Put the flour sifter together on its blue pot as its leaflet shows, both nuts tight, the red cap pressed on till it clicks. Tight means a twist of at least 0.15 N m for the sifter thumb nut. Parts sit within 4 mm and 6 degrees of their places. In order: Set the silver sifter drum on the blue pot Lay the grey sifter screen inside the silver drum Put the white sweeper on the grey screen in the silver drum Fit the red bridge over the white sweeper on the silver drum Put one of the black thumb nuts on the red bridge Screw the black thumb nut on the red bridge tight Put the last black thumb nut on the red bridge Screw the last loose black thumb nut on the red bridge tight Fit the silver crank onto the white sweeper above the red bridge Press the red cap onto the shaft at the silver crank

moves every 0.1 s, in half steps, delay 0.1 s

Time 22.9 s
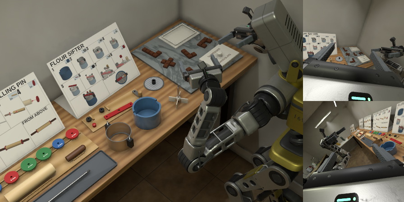C545 R560764596418507443451542576110e615820667 L526751559479507597598497521110e518816494

hold
R500496500 L500496500
R500484500e500484500 L500484500e500484500
R500468500e500468500 L500468500e501468502
R500456500e500456500 L500456500e499456498
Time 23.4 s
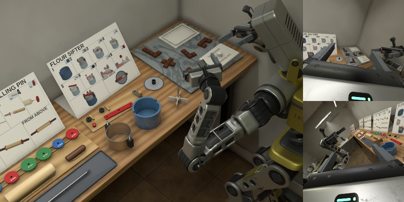C545 R560762596418507443451542576110e615819667 L525749559479507597598497521110e518814494

R500452500e496452502 L500450500e501450493
R500456500e497456499 L500454500e502454495
R500456500e497456499 L500458500e501456497
R500462500e500462500 L500464500e499464503
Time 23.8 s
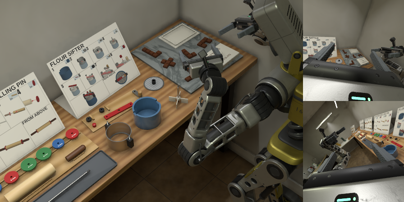C545 R560751596418507444451542576110e615808667 L526738559479507597598497521110e518804493

R500464500e502464499 L500464500e499466503
R500462500e502462499 L500462500e501462502
R502462499e502460499 L500462500e499462503
R500470500e504470500 L500470500e497470508
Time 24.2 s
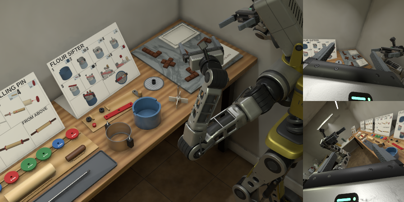C545 R560743596418507443451542576110e615800667 L526730559479507597598497521110e518795493

R500484500e504484500 L500484500e497486508
R500496500
hold
hold
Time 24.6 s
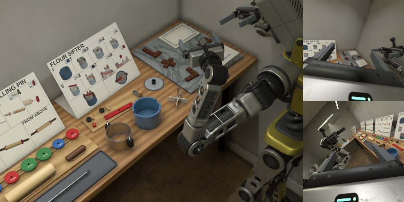C545 R561740596418507443451542576110e615796667 L526727559479507597598497521110e518792494

hold
B499500500
B493500500
B488500500
B490500501
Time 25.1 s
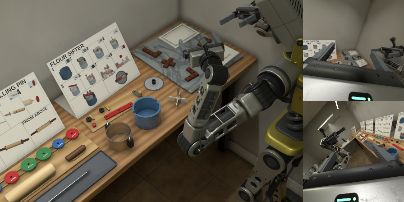C545 R561740596418507443451543576110e616796666 L526727558479507597598497521110e519792493

hold
B499500500
hold
B498500500
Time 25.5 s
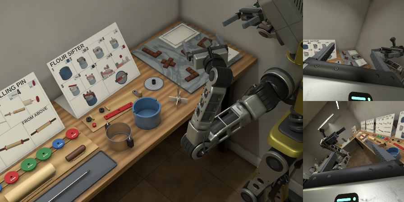C545 R563740594418507443451542576110e618795664 L528727556479507597598497522110e521791491

B496500500
B495500500
B495500500
B494500500
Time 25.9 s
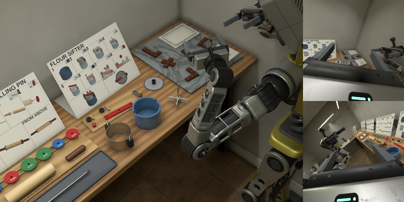C545 R564740593418507443451542576110e619795664 L529727555479507597598497522110e522791490

B493500501
B492500501
B492500500
B491500500
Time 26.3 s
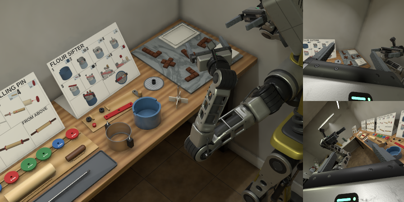C545 R566740590418507443451542576110e621795661 L532727552479507597598497522110e524791488

B491500500
B490500500
B490500501
B490500501
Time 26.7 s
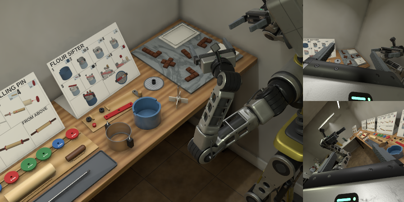C545 R569740588418507443451542576110e624795659 L535727550479507597598497522110e527791485

B490500500
B489500500
B489500501
B490500501
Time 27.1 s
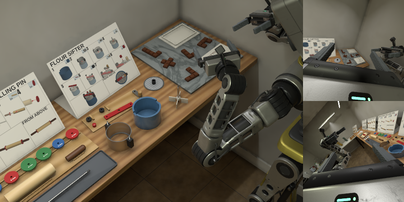C545 R573740584418507443451542576110e627795655 L538727546478507597598497522110e531791482

B490500500
B490500500
B490500500
B490500501
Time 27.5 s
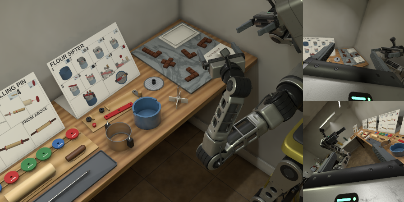C545 R576740581418507443451542576110e630795652 L541727543478507597598497522110e534791479

B491500501
B492500500
B492500500
B493500500
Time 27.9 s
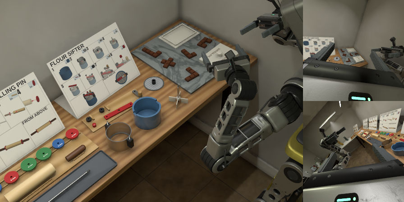C545 R579740578418507443450542576110e633795649 L544727540478507597597497522110e537791476

B493500500
B494500500
B495500500
B496500500
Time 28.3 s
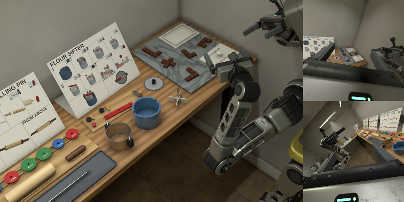C545 R581740576418507443450542576110e635795647 L546727538478507597597497522110e539791473

B497500501
B498500501
hold
hold
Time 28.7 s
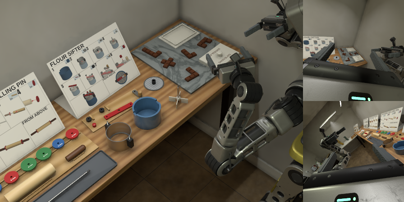C545 R582740575418507443450542576110e636795646 L547727537478507597597497522110e540791472

hold
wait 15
B503500503
B511500511
B523500524
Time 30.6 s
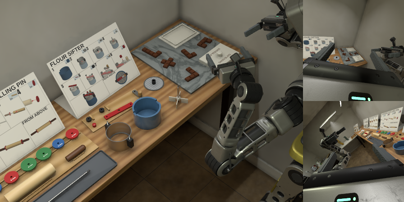C545 R582740575418507442450542576110e636795647 L547727537478507597597497523110e540791472

B535501536
L495502503 B546502546
B554503554
R497500499 L497500499 B559503560
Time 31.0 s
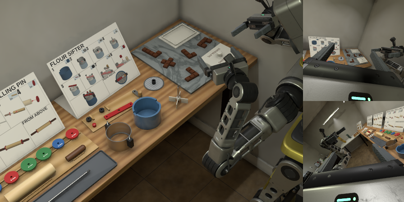C545 R568740577425507435443542570110e614795654 L538727535468507594595497533110e537791471

B562504564
R499500498 B563504565
L499502498 B561504563
B557503559
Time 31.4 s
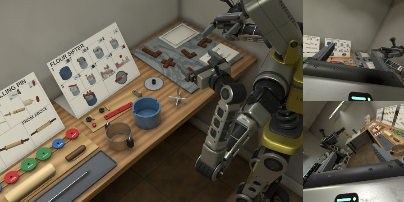C545 R540740577439507421430542558110e571795661 L519726530450507586586497550110e531791467

L502500499 B551503552
B543502544
R502500499 B533501534
B521500523
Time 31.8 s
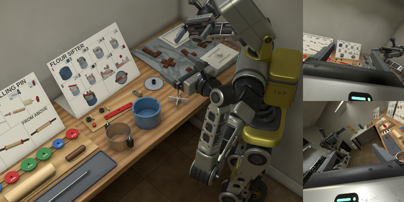C545 R517740573453507412422542545110e534795661 L504727523437507577577497564110e526792463

B509500510
R505498502 L503498501 B502500505
L503498501 B500500510
B501500521
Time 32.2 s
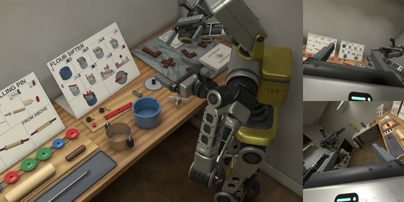C545 R512740571457507410420542542110e525795660 L501727521433507574574497567110e526791461

B502500531
B503500539
R501500497 L502500499 B504500547
B504500555
